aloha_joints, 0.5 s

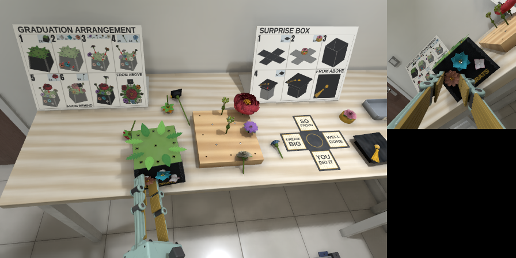R joints 49 83 72 78 90 75, 823 -400 70, 61 79 -9, 46 -45 -76, 41. Torso joints 244. Base. Camera 693 -628 671, 50 34 -80, 63 -78 6
[0.848, 1.445, 1.261, 1.355, 1.566, 1.302, 0.23, 0.244, 0.000, 0.000, 0.000]

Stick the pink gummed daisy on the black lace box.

[0.846, 1.444, 1.266, 1.359, 1.564, 1.299, 0.31, 0.244, 0.000, 0.000, 0.001]
